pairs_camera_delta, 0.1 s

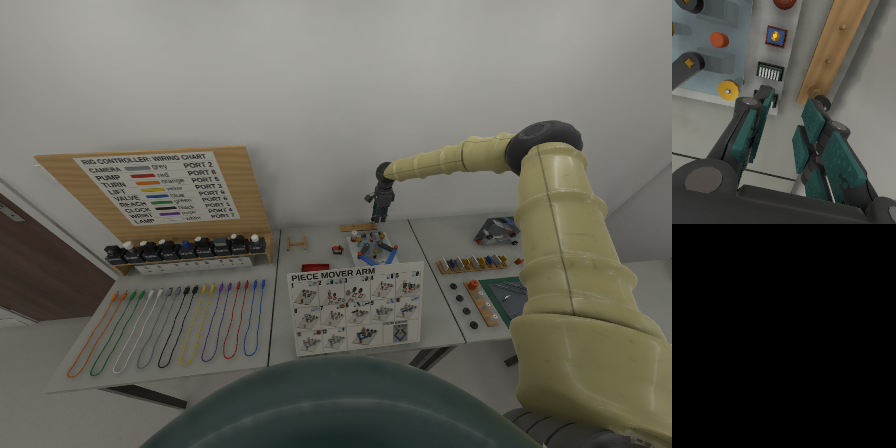R 201 -37 1048, 0 71 71, -11 -70 70, 32. Base. Head -5 45. Camera 837, 0 -71 -71

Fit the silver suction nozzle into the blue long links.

position x=-11 y=-12 z=+31 rotation rx=+0.1 ry=-0.4 rz=-0.5
